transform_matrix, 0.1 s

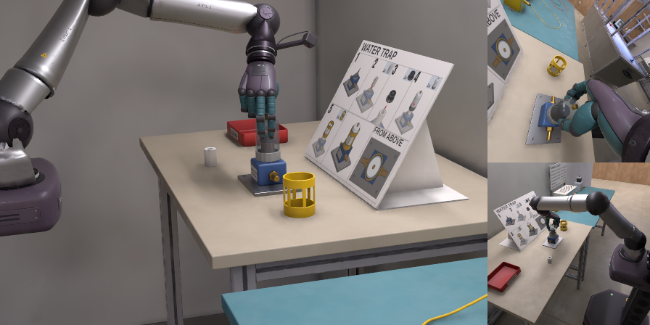R 583 1 121, 0 0 -100, -35 -94 0, 41, tips 16 19 124, 24 75 125, 5 75 125, -10 41 57, -22 41 52. Base. Camera 137 -1566 494, 23 94 -26, 97 -25 -3
matrix: 0.936 -0.351 -0.001 0.583 -0.351 -0.936 0.001 0.001 -0.001 0.000 -1.000 0.121; gripper: 0.041; thumb: 0.016 0.019 0.124; index: 0.024 0.075 0.125; middle: 0.005 0.075 0.125; ring: -0.010 0.041 0.057; little: -0.022 0.041 0.052
base: 0.000 0.000 0.000

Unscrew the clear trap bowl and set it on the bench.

matrix: 0.992 -0.126 -0.002 0.583 -0.126 -0.992 0.000 0.001 -0.002 0.001 -1.000 0.123; gripper: 0.026; thumb: 0.019 0.056 0.111; index: 0.022 0.054 0.120; middle: 0.005 0.055 0.118; ring: -0.010 0.042 0.057; little: -0.021 0.041 0.051
